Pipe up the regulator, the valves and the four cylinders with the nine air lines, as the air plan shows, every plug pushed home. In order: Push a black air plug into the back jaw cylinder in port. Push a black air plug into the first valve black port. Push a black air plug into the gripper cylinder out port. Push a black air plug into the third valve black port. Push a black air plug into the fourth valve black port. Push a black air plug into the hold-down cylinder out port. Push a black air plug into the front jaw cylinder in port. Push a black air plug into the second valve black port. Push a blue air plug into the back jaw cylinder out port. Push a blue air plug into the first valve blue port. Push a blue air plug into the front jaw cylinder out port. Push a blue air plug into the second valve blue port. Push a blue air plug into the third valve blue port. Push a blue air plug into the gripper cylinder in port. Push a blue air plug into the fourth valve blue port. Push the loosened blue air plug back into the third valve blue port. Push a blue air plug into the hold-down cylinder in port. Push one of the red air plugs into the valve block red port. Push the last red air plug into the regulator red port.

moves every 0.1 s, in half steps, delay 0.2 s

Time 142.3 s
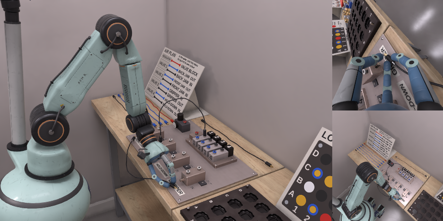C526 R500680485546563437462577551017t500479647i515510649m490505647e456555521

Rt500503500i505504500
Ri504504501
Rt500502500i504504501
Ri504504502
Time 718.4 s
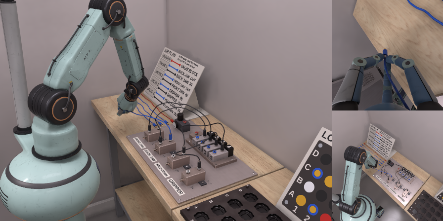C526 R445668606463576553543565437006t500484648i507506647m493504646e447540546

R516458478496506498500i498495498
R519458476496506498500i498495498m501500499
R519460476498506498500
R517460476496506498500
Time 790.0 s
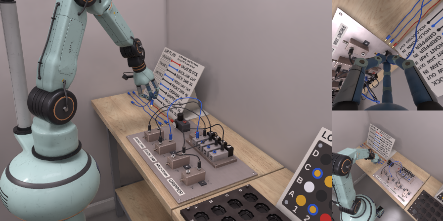C526 R482643590532593520574463555006t500487646i507504648m489504647e428523529

R499500492505528491500
R499500492505528491500
R499500494505528491500
R499500492505528491500
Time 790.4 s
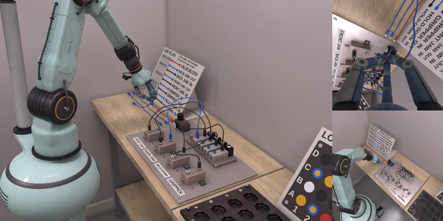C526 R482643589543589515582455535006t500487646i507504648m489504647e426522529

R501500490505528489500
R501500490505528489500
R499500492505528491500
R501502492505528491500
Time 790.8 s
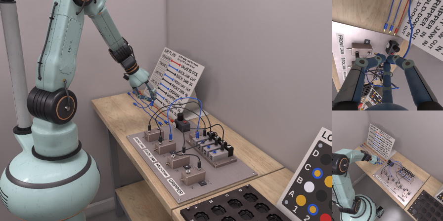C526 R483643586551585508584448516006t500487646i507503648m489504647e425523531

R501504490503528490500
R501508490499528488500
R503510490497528488500
R504514485497528488500
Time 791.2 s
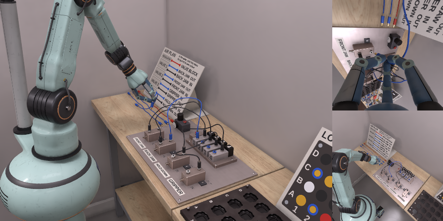C526 R483644584559581498581441498006t500487646i507503648m489504647e425525535

R504518483499526490500
R504522485499526490500
R506524485499528488500
R508524485497528488500
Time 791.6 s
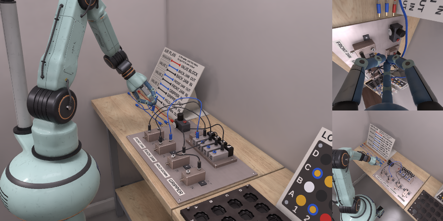C526 R484647581562577486575436485006t500487646i507503648m489504647e427529542

R506524485497526490500
R505520487499520492500
R503514490499514492500
R501506494500508496500
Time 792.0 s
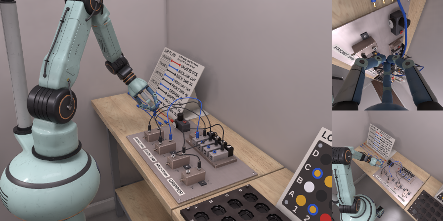C526 R485652577564572473566430472006t500487646i507503648m489504647e429534550

hold
R500500500
hold
hold
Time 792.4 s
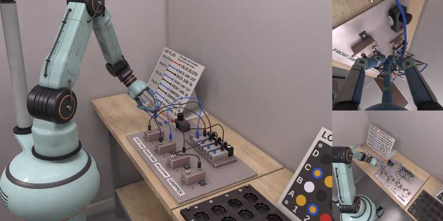C526 R486653577564571471564429470006t500487646i507503648m489504647e430535551

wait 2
R502502498502504500500
R506506495504508498500
R507508493506510497500
R509506493506512497500
R509504491508514497500
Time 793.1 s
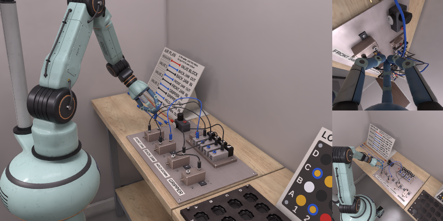C526 R486654576564571470562429467006t500487646i507503648m489504647e431536552

R509506491508516497500
R507506493508516495500
R509506493508514495500
R509506491508514497500
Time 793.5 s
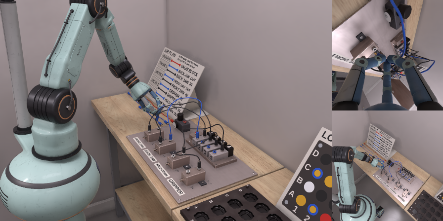C526 R488655574562571466556430456006t500487646i507503648m489504647e432537552

R509508489508514497500
R505506493506512497500
R504504496504508498500
hold
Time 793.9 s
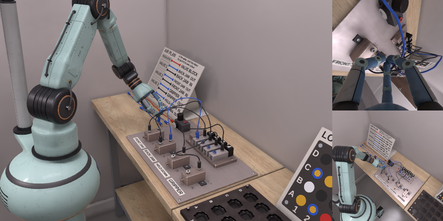C526 R490657572560571464549431447006t500487646i507503648m489504647e434538553

R500500498502502500500
R500500500
R500500500500500500500
hold
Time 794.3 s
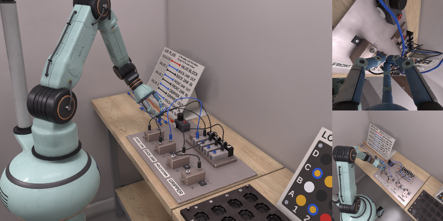C526 R490657572560571464547432444006t500487646i507503648m489504647e435538553

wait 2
R500502500500500498500
R498504500502500496500
R496504500504500496500
R496504500503500494500
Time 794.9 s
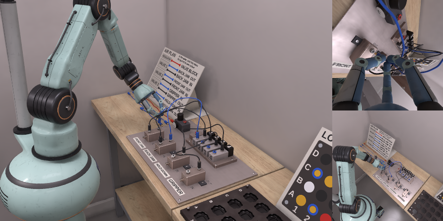C526 R490657572561571464546431444006t500487646i507503648m489504647e434538553

R498504498
R498504498502500496500
hold
hold
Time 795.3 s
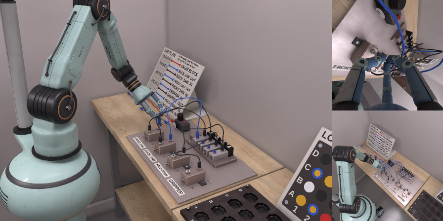C526 R490658571563569465544431443006t500487646i507503648m489504647e434539554

R500500500
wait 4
R500502500
R500504500
R500504500
R500504500
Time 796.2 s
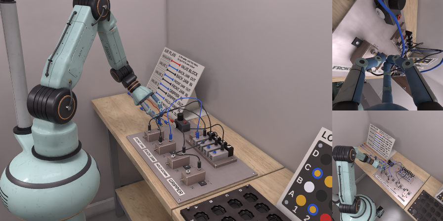C526 R490658571564569465544431443006t500487646i507503648m489504647e434539554

R500506498
R500506498
R502506500
R502506500
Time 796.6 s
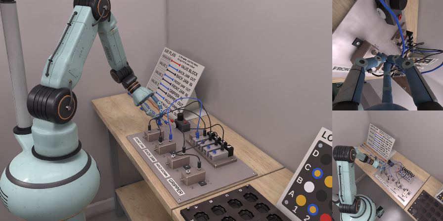C526 R490660571564569465544431443006t500487646i507503648m489504647e434540555

R500506500
R498506500
hold
Rm502499499
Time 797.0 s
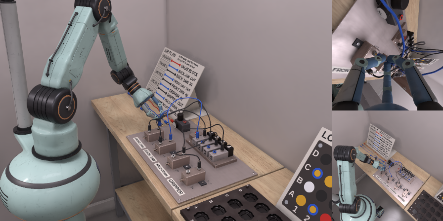C526 R490661571564569465544431443006t500487646i507504648m489505647e435541556

Rm504498499
Rm506498498
Rm507497497
Rm507497497
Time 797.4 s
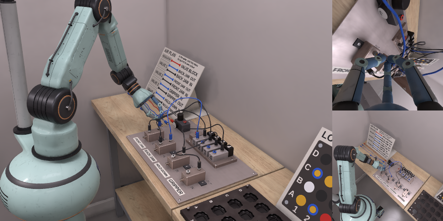C526 R490661571564569465544431443006t500487646i507504648m490506647e435541556

Rm508496496
Rt500500501i497499499
hold
Rm507496495
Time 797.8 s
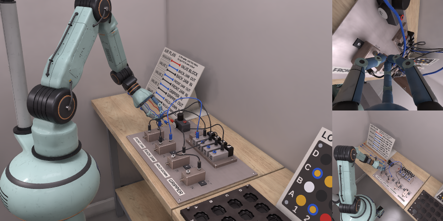C526 R490661571564569465544431443005t500486647i508503648m492505647e435541556

hold
R498502500
R498502498t500500499m506496495
R496502496m504497497
R496502496m503498498
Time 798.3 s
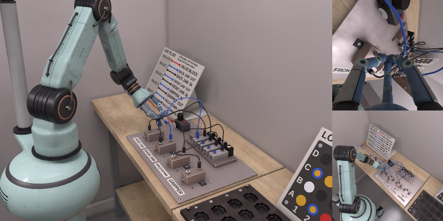C526 R489661571564569465544431443004t500487647i508504648m493504646e435541556

R496504498t500499499m502498500
R498504498t500499500m500499501
R500506498m499500502
R500508498t500500501m498500502
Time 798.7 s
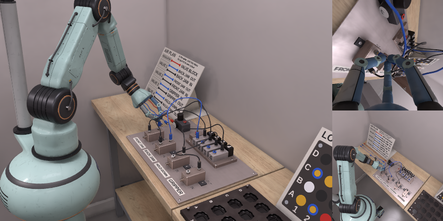C526 R488661571564569465544430443005t500486646i509504649m493505646e434541556

R500508498m496499502
R500508500m496498501
R500506500i495497499
Rm499497498
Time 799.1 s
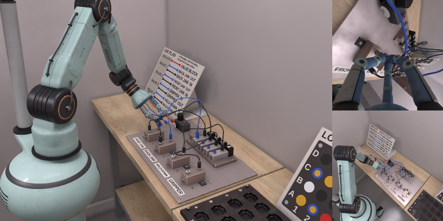C526 R488662571564569465544431443007t500486647i508505648m490506648e434541557

R500502498i495497499m502497497
Rm504497496
Rm508498496
Rm509499496
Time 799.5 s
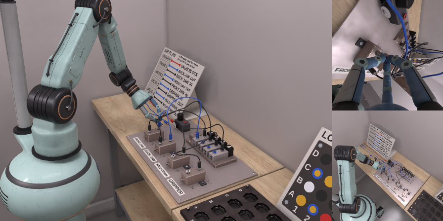C526 R488663571564569465544431443005t500486647i506503649m489504646e435541557

hold
hold
Rm500501502
hold
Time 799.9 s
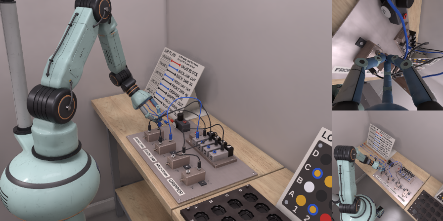C526 R488663571564569465544431443004t500486647i507503649m492504645e435541557

hold
Rm500501502
Rt500497500i507504501m497503502
Ri507504500m496503501
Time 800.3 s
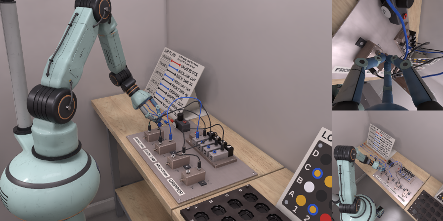C526 R488663571564569465544431443003t500486647i505501648m491505648e434541557

Rm494504500
Ri507504501m494503500
Ri502501501m499500499
Ri500501500m501499499
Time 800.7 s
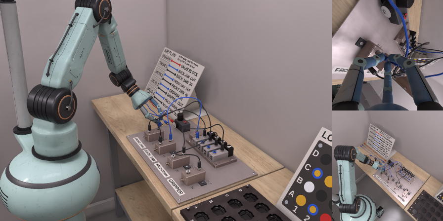C526 R488663571564569465544431443014t500483647i511505648m487508648e435541557

Ri499500498
hold
hold
hold
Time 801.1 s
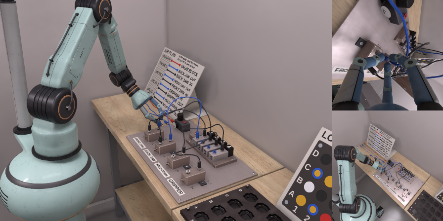C526 R488663571564569465544431443013t500483647i512506647m488507647e435541557

Ri500501500
R502500500
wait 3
Ri497498500m504498500
hold
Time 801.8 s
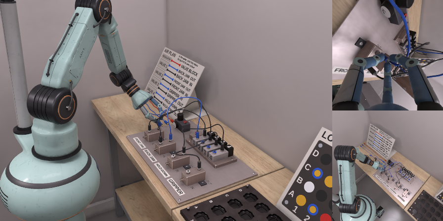C526 R489663571564569465544431443013t500483647i511506647m488507647e435541557

hold
Rm502499499
R500500500i497499499m503499499
Ri495499498m504499498
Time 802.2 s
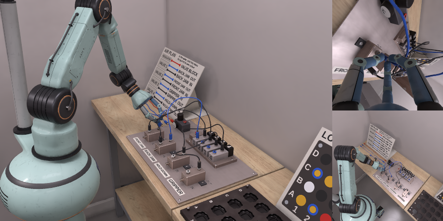C526 R488663571564569465544431443010t500483647i510505647m491505647e435541557

Ri494499497m504499498
Ri493499496m505499497
hold
Ri493499496m506499497
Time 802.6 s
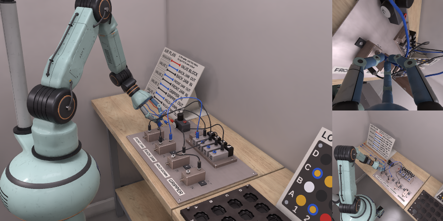C526 R488663571564569465544431443009t500483647i509505647m491505647e435541557

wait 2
R500502500
R500504500
R500506500
R500506500
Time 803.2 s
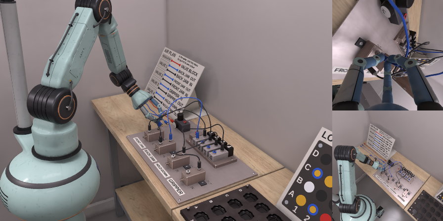C526 R488663571564569465544431443009t500483647i509505646m491505646e435542557

R500508500
R502508500
Ri499498500m500498500
Ri498496501m499495501
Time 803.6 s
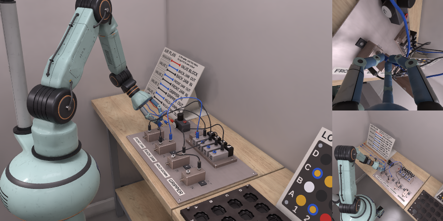C526 R488664571564569465544430443010t500483647i510507646m492507646e435542557

Ri497494500m499493501
Ri494494499m499491500
Ri492496497m499490499
Ri491498495m499489498
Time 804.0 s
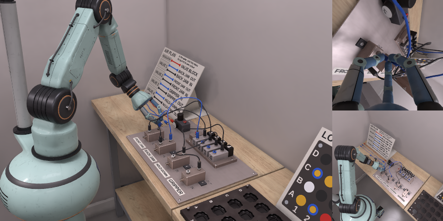C526 R488664571564569465543430443009t500483647i510503648m492506647e435542557

hold
hold
hold
hold
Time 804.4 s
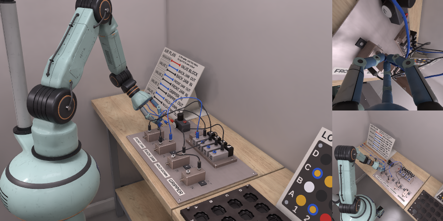C526 R488664571564569465544430443008t500483647i508501646m490504647e435542557

Rt500496500i511510500m491508499
R500504502i513512500m490509499
Ri514513500m489510499
Rm491507499
R502498498
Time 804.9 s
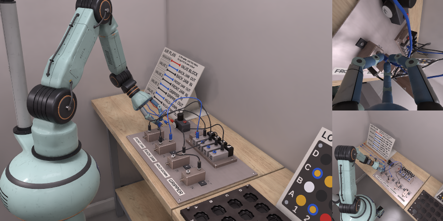C526 R488664571563569465544431443021t500480647i516509646m484509646e435543558

Ri503502500
R500498498503498506500i501500501m497502501
R500500498503494512500i500499501m499501502
R502500498506492515500i499498501
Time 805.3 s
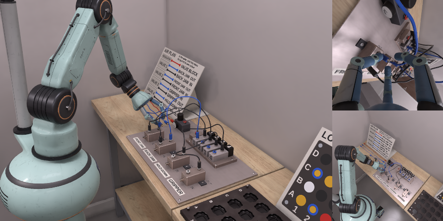C526 R489664571563569465544431443031t500479647i522514646m479513645e435542557

R504500498508490519500i498498501m501500502
R504500498509490523500i498498500m501499501
R504500496507490525500i498498500m502499501
R504500496507490523500i498499500m502499500
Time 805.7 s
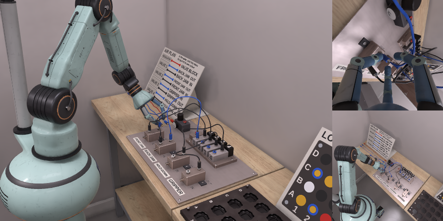C526 R489664571554580473558442443029t500479647i520512647m479513647e437538551

R504502498509490523500i498499500m502499500
R502502498509490523500
R504500498509490523500m501499500
R504500498509488523500m501499500
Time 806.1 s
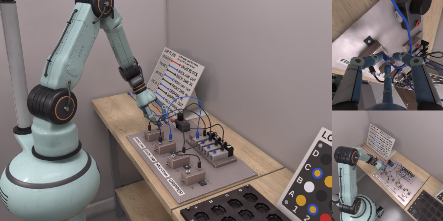C526 R489665570543588480569454445026t500479647i518510647m481511647e439534544

R504502498509488523500
R504502498509490523500
R504500500507490523500
R506500499507490523500
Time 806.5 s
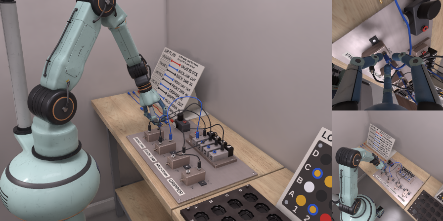C526 R489665570527596490581472449024t500479647i518510647m483510647e442533539

R504502498509490523500
R504502498509490523500i500501500
R504502498509490523500
R504502500506490519500m499501500
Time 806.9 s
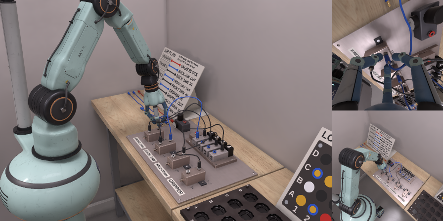C526 R490665570513599496587487453024t500479647i518510647m483510647e446533536

R502500500504492514500m499501499
hold
R500502500502500502500i501501500
hold
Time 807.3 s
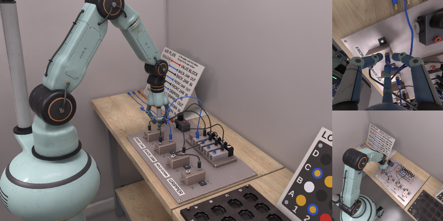C526 R490665570501600500591499458025t500479647i517510647m482510646e449534535

hold
hold
Ri501500500m500500501
hold
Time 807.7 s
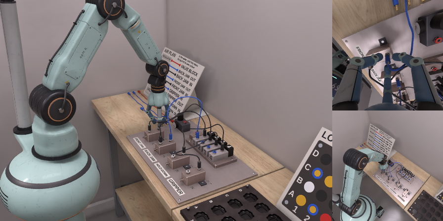C526 R490666570500600501591500458025t500479647i518511647m482510646e449534535

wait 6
Ri500501500
hold
hold
hold
hold
Ri500500501
hold
hold
hold
hold
hold
Ri500500499
hold
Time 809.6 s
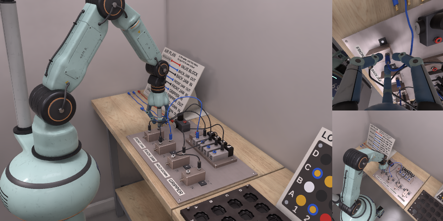C526 R490666570500600501591500458025t500479647i518510647m482510647e449534535

hold
hold
hold
hold
hold
hold
hold
hold
Ri501500501
hold
hold
hold
Ri500501500
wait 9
Rt500505500i495497500m505497500
hold
Rt500505500i495497500
Rt500505500i495497500m505497500
Rt500505500i495497500m505497500
